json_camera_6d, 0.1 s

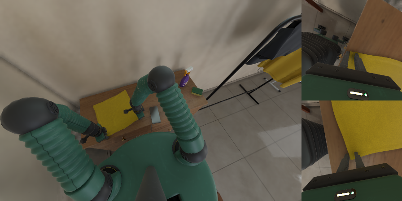R -93 134 849, 0 47 88, -52 -75 40, 23. L -341 269 776, -1 47 88, -53 -75 40, 21. Base. Head -20 62. Camera 826, 0 -48 -88
{"right": {"position": [-0.093, 0.134, 0.849], "rotation": [-0.852, 0.461, -0.248, -0.523, -0.751, 0.402], "gripper": 0.023}, "left": {"position": [-0.341, 0.269, 0.776], "rotation": [-0.849, 0.463, -0.255, -0.528, -0.749, 0.401], "gripper": 0.021}, "base": [0.000, 0.000, 0.000], "head": [-0.342, 1.074]}

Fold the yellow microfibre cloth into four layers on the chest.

{"right": {"position": [-0.095, 0.132, 0.853], "rotation": [-0.852, 0.461, -0.248, -0.523, -0.751, 0.403], "gripper": 0.015}, "left": {"position": [-0.342, 0.267, 0.780], "rotation": [-0.849, 0.463, -0.254, -0.528, -0.748, 0.402], "gripper": 0.013}, "base": [0.000, 0.000, 0.000], "head": [-0.342, 1.074]}
